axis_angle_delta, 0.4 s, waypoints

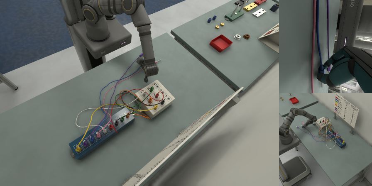R 371 146 10, -20 68 -70, -96 -27 1, 2, tips 12 30 103, 13 52 104, 5 37 53. Base. Camera 804 -329 747, -33 36 -87, 62 78 10

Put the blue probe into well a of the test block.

position: 0.1 0.0 0.6; rotation: -0.26 -0.95 -0.20 0.2; gripper: 0.0; thumb: 0.1 0.5 -0.1; index: 0.2 -0.8 -0.2; middle: 0.0 0.0 0.0
base: 0.0 0.0 0.0
